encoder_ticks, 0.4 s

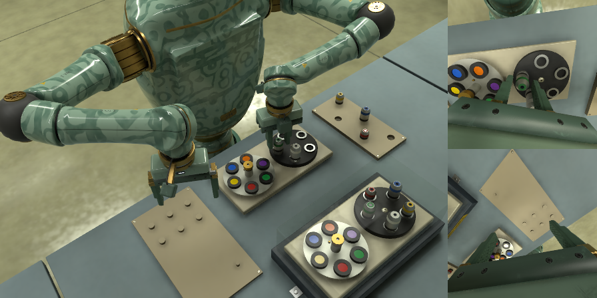R joints 130 62 -114 116 -109 106 -133, 431 -299 1042, 0 0 -100, -49 -87 0, 108. L joints 101 18 -101 119 115 -95 -70, 353 26 921, 0 0 -100, 34 94 0, 39. Torso joints 300. Camera 936 -494 1764, -58 34 -74, 58 81 -8
3523,2752,754,3369,806,3253,535,108,3192,2252,894,3402,3357,966,1254,39,300

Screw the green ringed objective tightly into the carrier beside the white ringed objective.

3523,2752,754,3369,806,3253,535,108,3235,2243,854,3405,3354,1024,1558,39,300
